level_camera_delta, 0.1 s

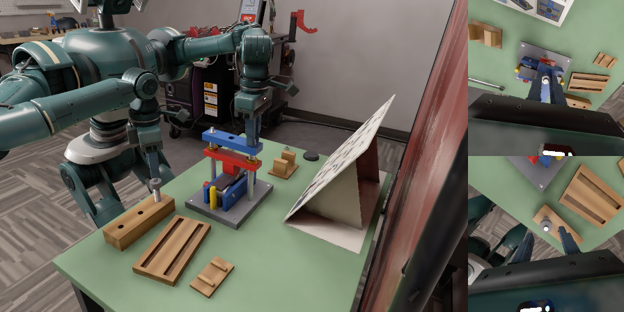R -197 379 619, 0 100 1, 38 1 -93, 50. L 50 314 651, 0 100 0, -47 0 -88, 16. Base. Camera 522, 1 49 87, 100 -1 0

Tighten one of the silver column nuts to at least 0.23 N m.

R500500500 L499501500500512500484 B500500500
